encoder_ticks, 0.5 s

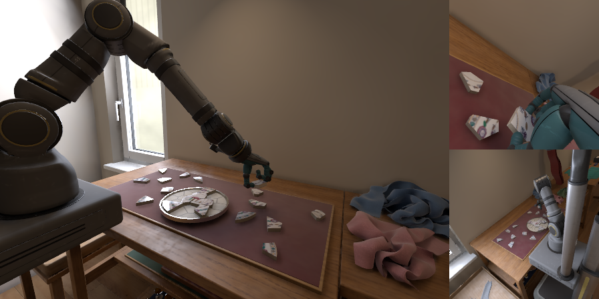R joints 21 33 -27 112 121 15 -118, 435 -342 864, 8 -12 -99, 79 -60 14, 17, tips 14 19 90, 14 60 91, 5 38 53. Torso joints 526. Base. Camera -101 -534 1096, 85 49 -22, 50 -87 1
2281,2419,1736,3321,3425,2215,706,17,14,19,90,14,60,91,5,38,53,526,0,0,2048

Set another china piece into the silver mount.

2312,2427,1727,3347,2998,2531,700,2,15,24,89,15,54,89,5,37,53,526,0,0,2048
